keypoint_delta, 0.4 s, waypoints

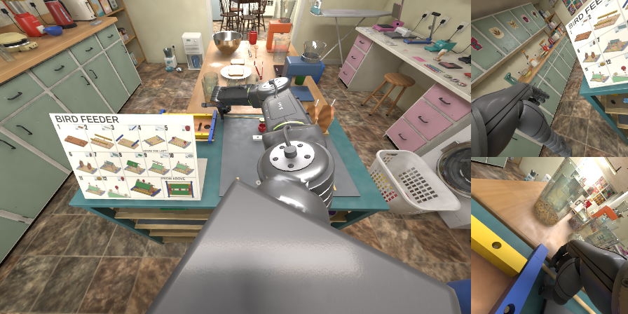R -67 549 710, 4 100 -1, 7 1 100, 8, tips 14 25 90, 15 54 91, 5 37 62, -9 34 55, -18 33 50. L -500 363 15, -18 97 18, 68 26 -68, 81, tips 13 10 103, 18 -89 104, 3 -90 105, -11 -90 102, -24 -88 86. Base. Head -60 52. Camera 549, 0 79 61, 100 0 0

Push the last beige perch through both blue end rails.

R500500500501501506501501494t500504500i500495500m500500500r500500500l500500500 L500500500500499500500499500 B500500500 E500500
